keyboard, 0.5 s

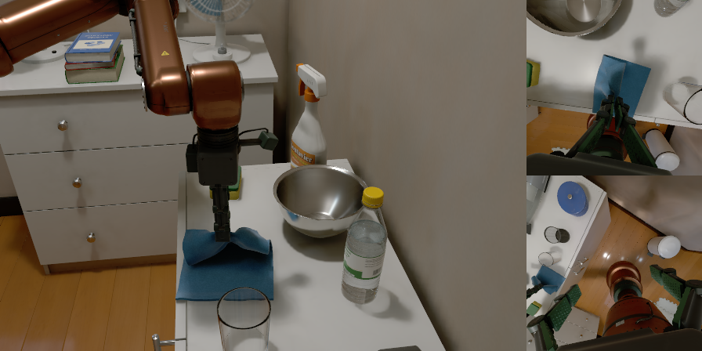R -306 255 257, 0 100 0, -61 0 -79, 138. L -71 560 675, -1 100 0, 2 0 -100, 4. Camera 656, 0 55 83, 100 0 0

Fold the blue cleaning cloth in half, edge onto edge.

L> a1 f46 s40 x4
